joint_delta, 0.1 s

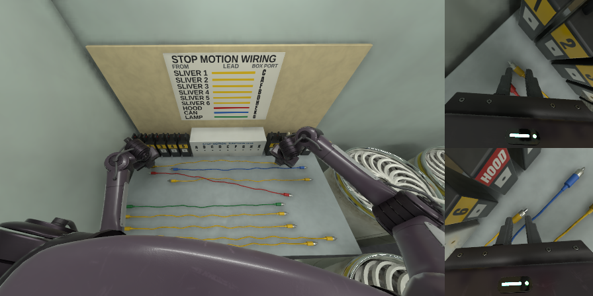R joints 52 35 -62 80 -70 -47 148, 583 -202 46, 34 -12 -93, -52 -85 -8, 22. L joints -4 14 25 103 -46 -83 78, 454 440 46, 24 28 -93, 81 -59 4, 23. Torso joints 826. Base. Head 10 52. Camera 130 13 680, 60 11 -79, 17 -98 0

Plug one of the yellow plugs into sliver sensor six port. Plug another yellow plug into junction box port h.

R498472522471461478584500 L509503477494547465544500 B500500500
